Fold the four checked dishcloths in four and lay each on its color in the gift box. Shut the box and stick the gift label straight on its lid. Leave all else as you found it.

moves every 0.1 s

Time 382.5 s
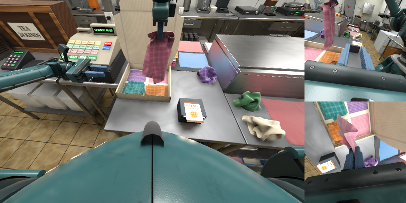C552 R508543367504596529510470595003e561492299 L451566341599500490490499401028e376543278 E500552

R498492480496500500500
R498492480496500500500
R498491481497500500500
R498492481497500500500
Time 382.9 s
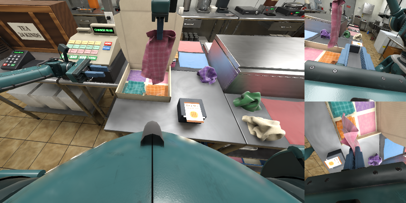C552 R507539358503597524510475596003e563488297 L451566341599500490490499401028e376543278 E500552

R498493480496500500500
R498492480496500501500
R498492480497500501500
R499492480497500500500
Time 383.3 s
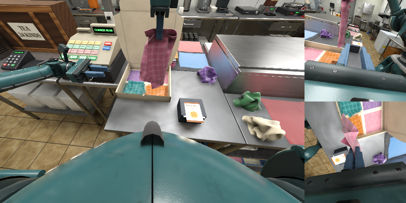C552 R506536349502598520510480598003e566486294 L451566341599500490490499401028e376543278 E500552

R499491480496501500500e502491492
R498492480496500500500
R498493481497500500500
R499496488
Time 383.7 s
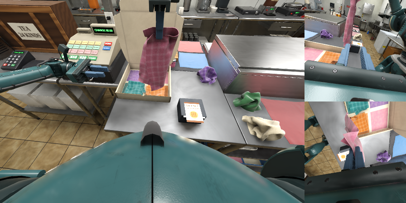C552 R506533341503599515510485598003e567483291 L451566341599500490490499401028e376543278 E500552

hold
R500500500499500500500
hold
hold
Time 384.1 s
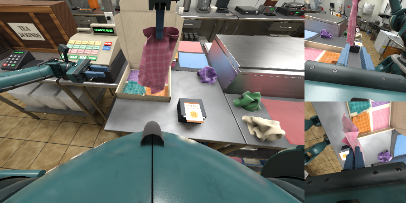C552 R506532340502599514510486598003e567482291 L451566341599500490490499401028e376543278 E500552

hold
hold
hold
hold
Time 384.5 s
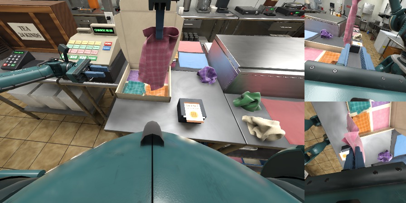C552 R506532340502599514510486598003e567483291 L452566341599500490490499401028e376543278 E500552

hold
hold
hold
hold
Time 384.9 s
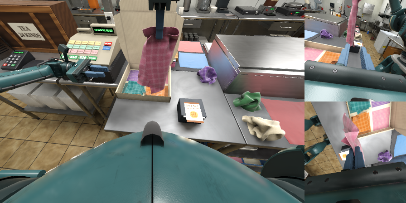C552 R506532340502599514510486598003e567482291 L451566341599500490490499401028e376543278 E500552

hold
hold
hold
hold
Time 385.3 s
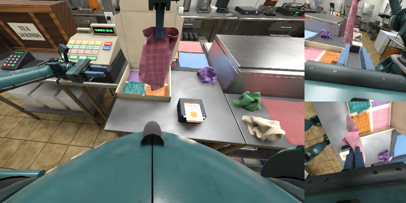C552 R506532340502599514510486598003e567482291 L451566341599500490490499401028e376543278 E500552

hold
hold
hold
hold
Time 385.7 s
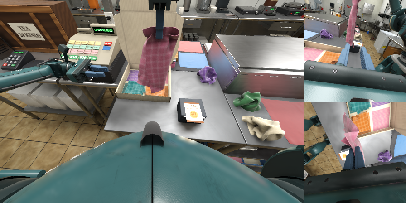C552 R506532340502599514510486598003e567482291 L451566341599500490490499401028e376543278 E500552

hold
hold
hold
hold
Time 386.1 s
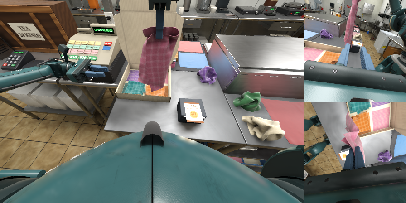C552 R506532340502599514510486598003e567482291 L451566341599500490490499401028e376543278 E500552

hold
hold
hold
hold
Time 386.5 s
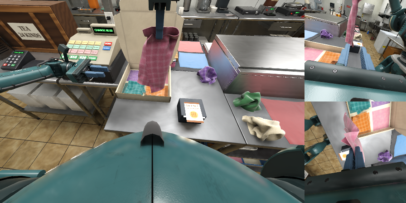C552 R506532340502599514510486598003e567482291 L451566341599500490490499401028e376543278 E500552

hold
hold
hold
hold
